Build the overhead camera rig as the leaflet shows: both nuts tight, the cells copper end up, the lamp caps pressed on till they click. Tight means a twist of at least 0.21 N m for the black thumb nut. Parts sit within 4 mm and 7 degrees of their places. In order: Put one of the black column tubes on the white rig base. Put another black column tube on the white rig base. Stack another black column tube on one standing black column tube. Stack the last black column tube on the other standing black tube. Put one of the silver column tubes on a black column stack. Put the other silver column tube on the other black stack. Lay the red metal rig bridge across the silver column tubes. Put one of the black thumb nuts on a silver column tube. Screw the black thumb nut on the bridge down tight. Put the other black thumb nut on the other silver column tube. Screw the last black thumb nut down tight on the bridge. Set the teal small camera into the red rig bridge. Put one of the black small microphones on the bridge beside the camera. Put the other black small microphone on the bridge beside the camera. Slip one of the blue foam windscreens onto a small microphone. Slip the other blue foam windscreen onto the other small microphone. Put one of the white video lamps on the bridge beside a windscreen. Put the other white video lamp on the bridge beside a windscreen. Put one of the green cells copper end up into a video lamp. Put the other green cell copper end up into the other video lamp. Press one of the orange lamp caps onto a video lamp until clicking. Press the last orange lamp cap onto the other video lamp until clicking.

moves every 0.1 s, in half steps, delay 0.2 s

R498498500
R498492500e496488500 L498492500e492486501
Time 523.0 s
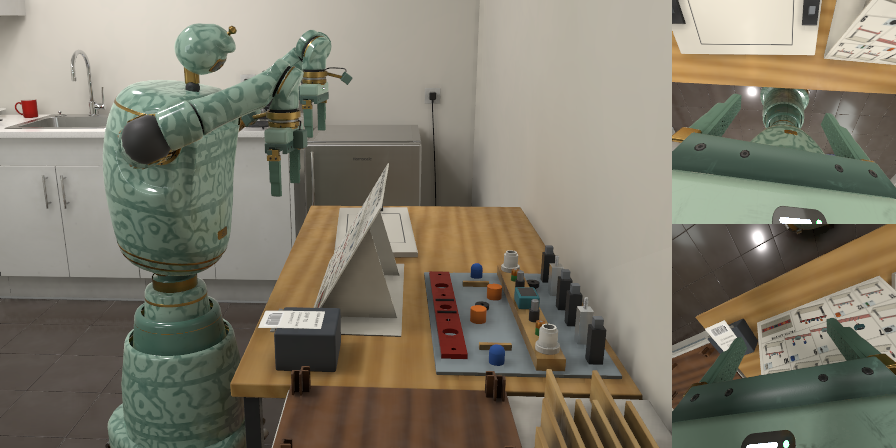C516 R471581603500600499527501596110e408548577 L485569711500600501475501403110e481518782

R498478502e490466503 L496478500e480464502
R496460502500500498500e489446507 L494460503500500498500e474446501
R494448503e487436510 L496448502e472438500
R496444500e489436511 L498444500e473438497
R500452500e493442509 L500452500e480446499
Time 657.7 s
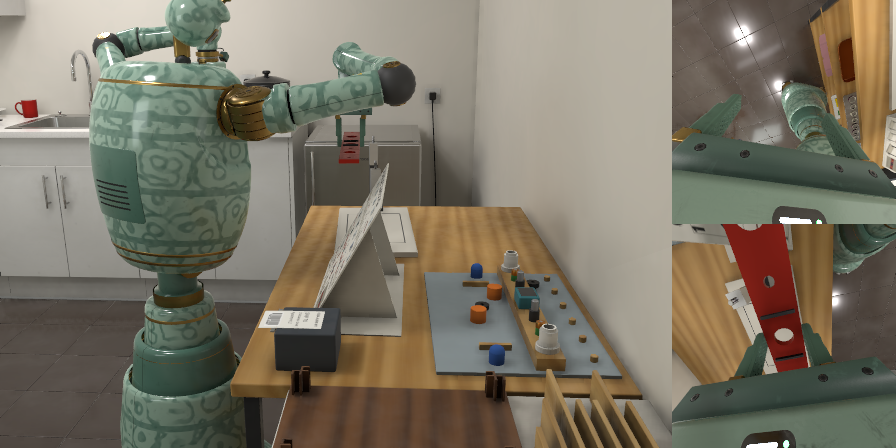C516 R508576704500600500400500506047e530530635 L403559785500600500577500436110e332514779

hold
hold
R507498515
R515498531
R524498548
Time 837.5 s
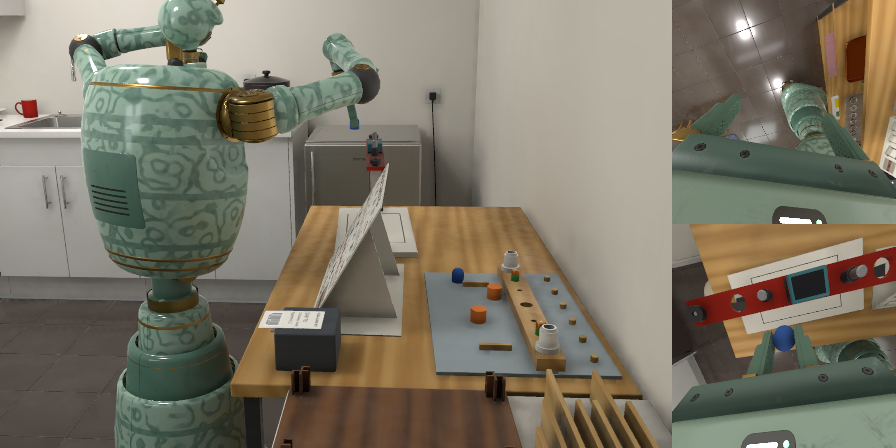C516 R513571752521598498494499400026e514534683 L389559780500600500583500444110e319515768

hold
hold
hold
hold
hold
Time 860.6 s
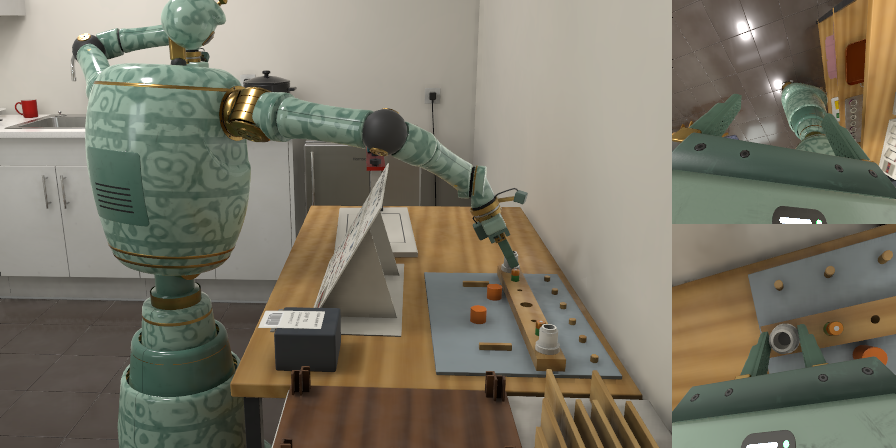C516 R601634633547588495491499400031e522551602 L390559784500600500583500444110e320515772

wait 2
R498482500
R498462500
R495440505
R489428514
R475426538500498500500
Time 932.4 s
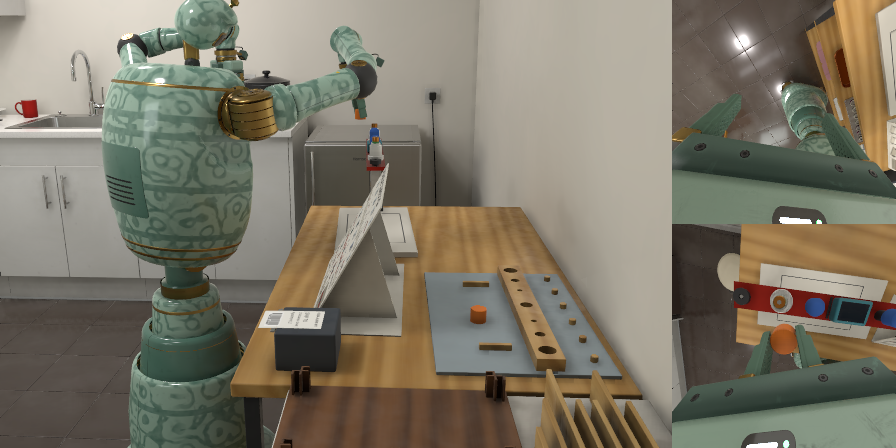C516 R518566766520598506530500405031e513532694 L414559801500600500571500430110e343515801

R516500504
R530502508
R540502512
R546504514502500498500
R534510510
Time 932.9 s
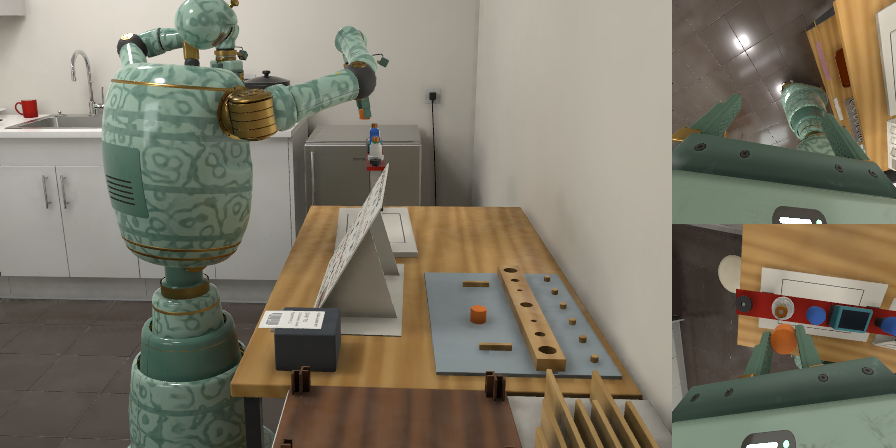C516 R524566768519598506530500405031e512533696 L414559801500600500571500430110e343515801

R518516504
R506510500
hold
hold
hold
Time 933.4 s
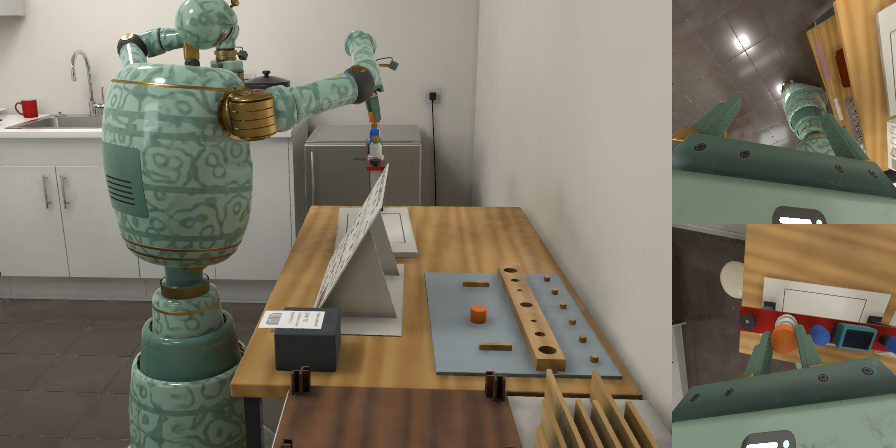C516 R529569769520598506530500404031e512536697 L414559801500600500571500430110e343515801

hold
R498502500
R498506500
R498510498
R500510498
R498510498
R498510498
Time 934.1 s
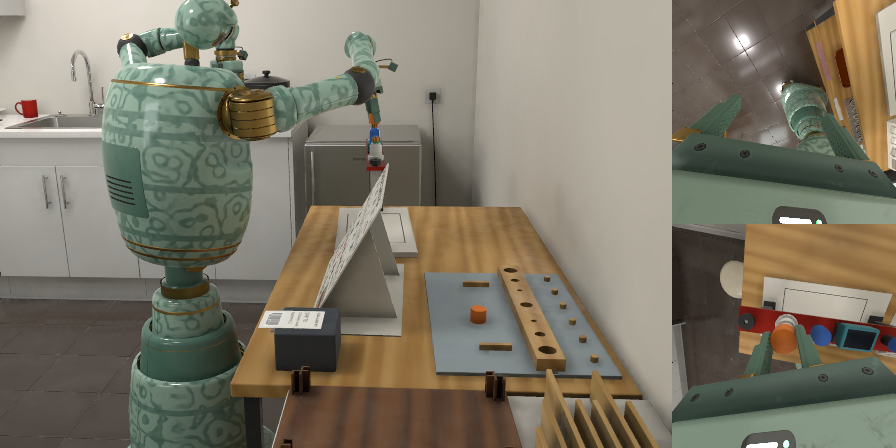C516 R529570769520598506530500404031e512536696 L414559801500600500571500430110e343515801

R498510498
R500510498500500502500
R500510500
R500510500
R498508500
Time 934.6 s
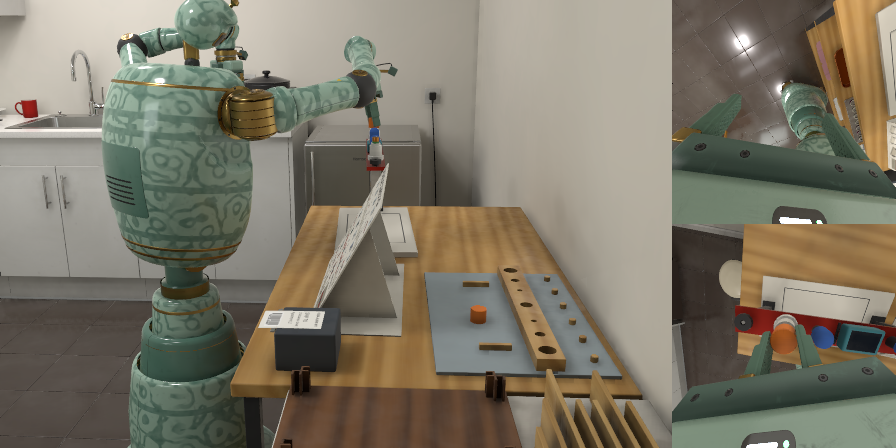C516 R529574769519598506530500404031e513539696 L414559801500600500571500430110e343515801

hold
hold
hold
R500500498
R500494500
hold
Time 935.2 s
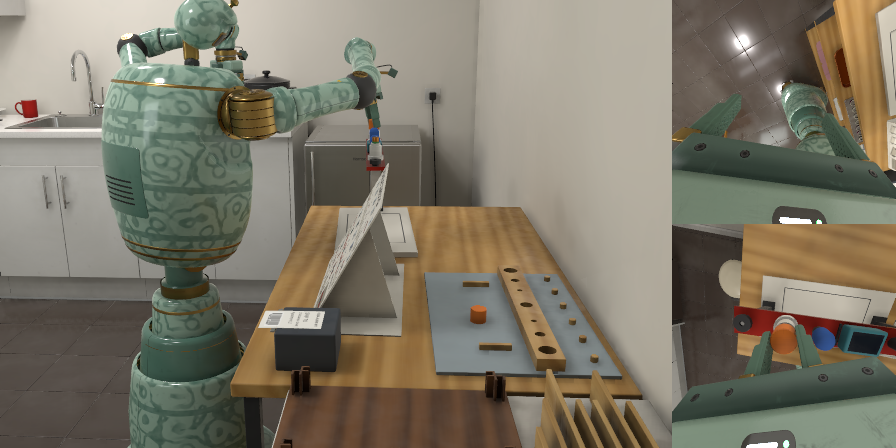C516 R529574769520598507530500404031e513539696 L414559801500600500571500430110e343515801

R498498500
R498504498500502500500
R500508500
R502506500
R500506500
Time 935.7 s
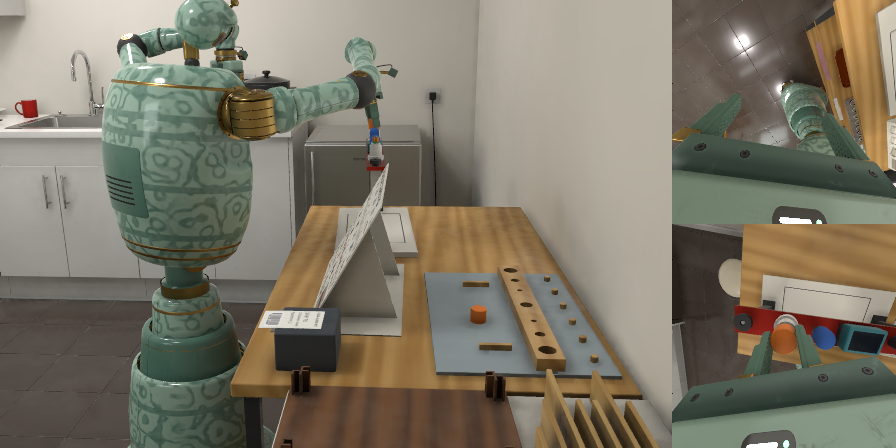C516 R528574769519598506529500404031e512539696 L414559801500600500571500430110e343515801

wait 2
R500500500
R500496500500498502500
R500500500500498500500
R500506500
hold
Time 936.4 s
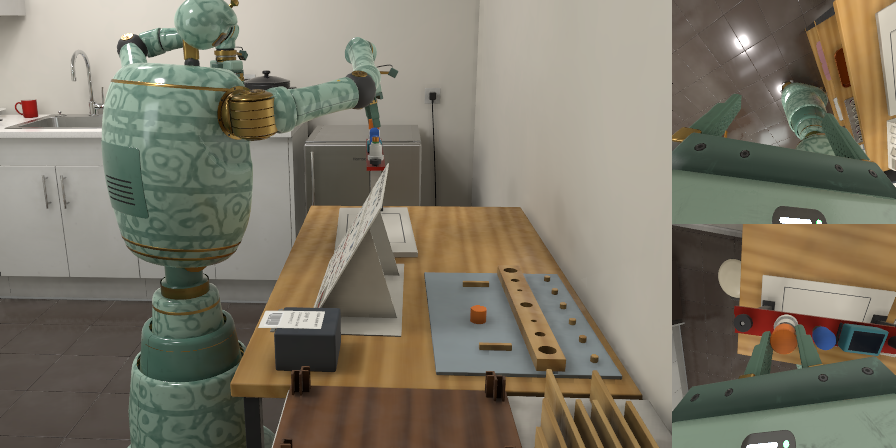C516 R529574769519598506529500404031e512539696 L414559801500600500571500430110e343515801

hold
R500506500
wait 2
R500500500
R500496500
R500500500500500502500
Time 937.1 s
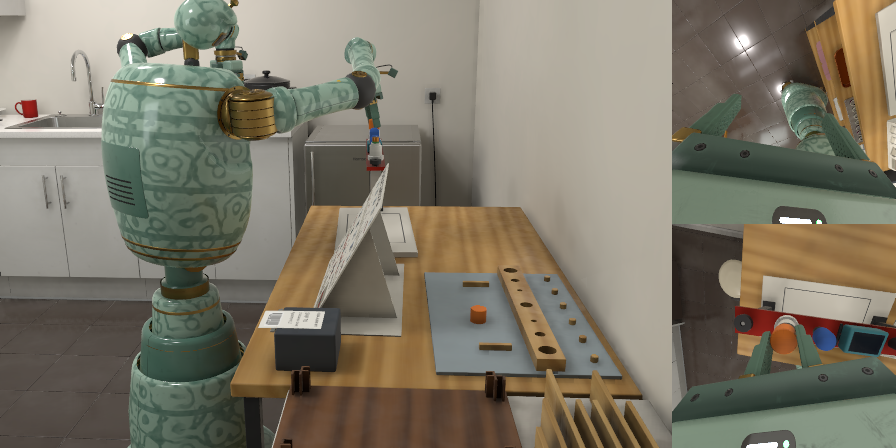C516 R529574769520598506530500404031e512539696 L414559801500600500571500430110e343515801

R498506500
hold
hold
hold
R500500500
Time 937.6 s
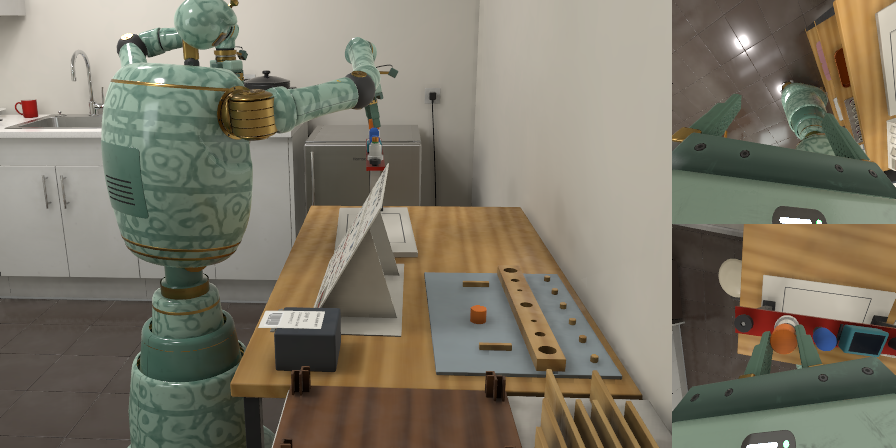C516 R529574769519598506530500404031e512539697 L414559801500600500571500430110e343515801

R500496500500502500500
R500500500
R498506500
hold
hold
R500506500
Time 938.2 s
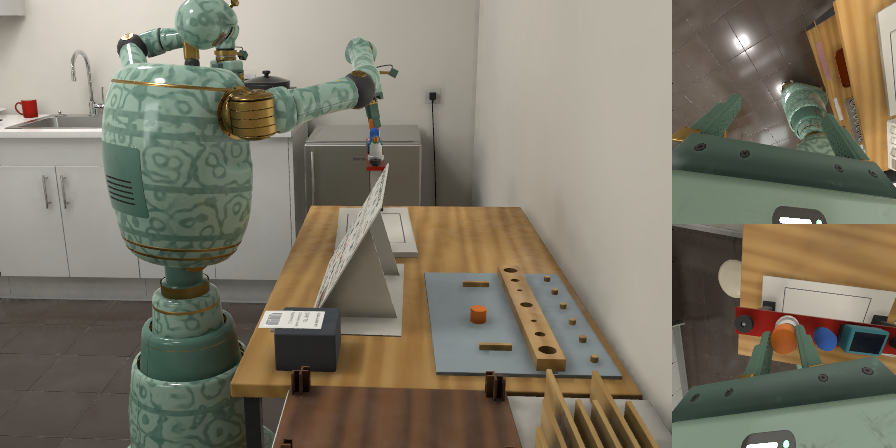C516 R529574769520598506529500404031e512539697 L414558801500600500571500430110e343515801

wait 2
R498500500500498502500
R498496500
R500500500
R500506500
hold
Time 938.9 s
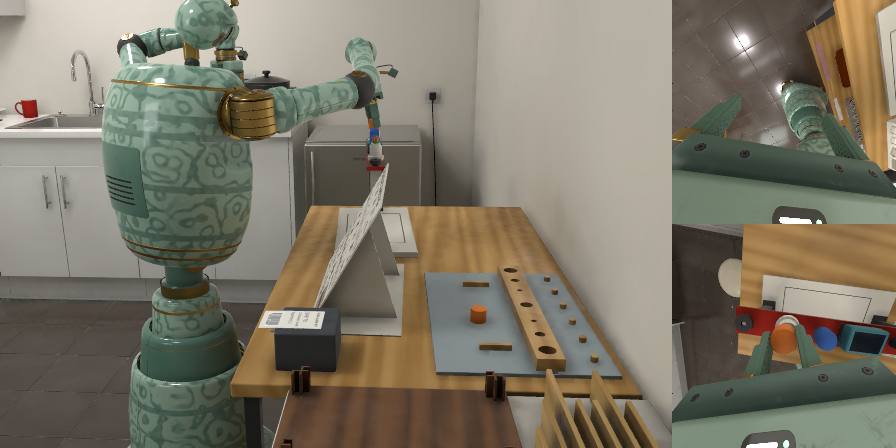C516 R529574770519598506530500404031e512539697 L414559801500600500571500430110e343515801

hold
hold
R500500500
R500496500
R500500500
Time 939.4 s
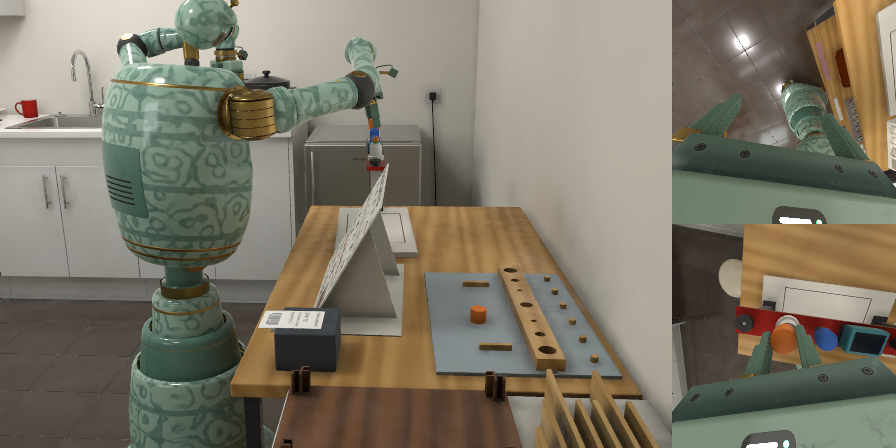C516 R529574770519598506530500404031e512539697 L414559801500600500571500430110e343515801

R500506500
hold
hold
R500506500500500500500
hold
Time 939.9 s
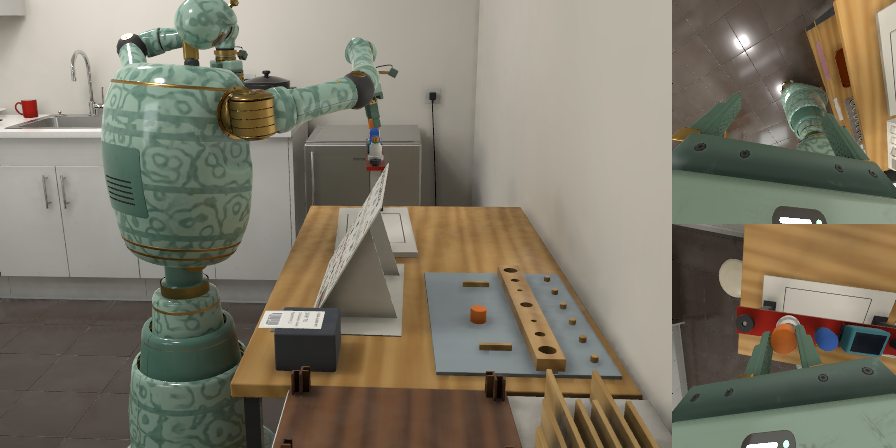C516 R529574770519598506530500404031e512539697 L414558801500600500571500430110e343515801

hold
R500500498
R500494498
R500494494
R498494492
hold
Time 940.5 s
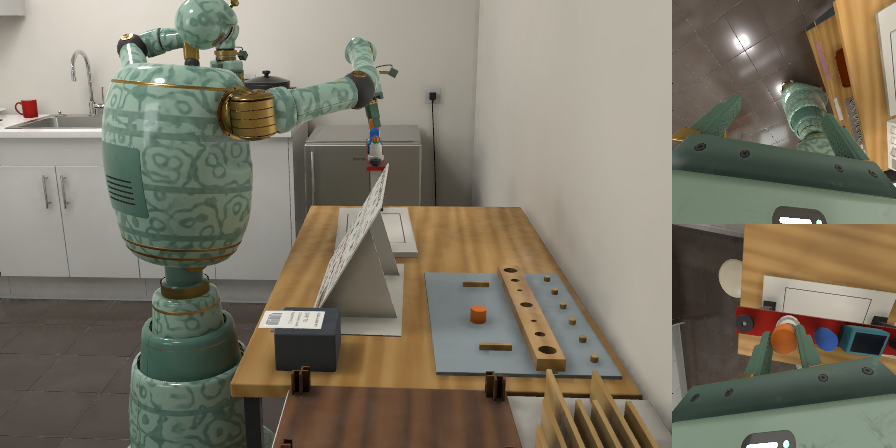C516 R529574770519598506530500404031e512539697 L414559801500600500571500430110e343515801

hold
R500500498
hold
hold
hold
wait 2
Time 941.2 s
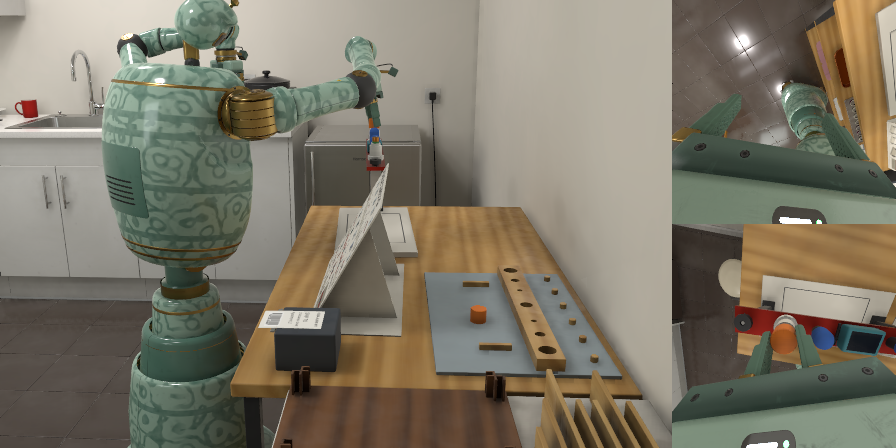C516 R529573769519598506530500404031e512538696 L414559801500600500571500430110e343515801

R500498498
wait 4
R500504498502502500500
R500506498
R500508498
R498506500
hold
hold
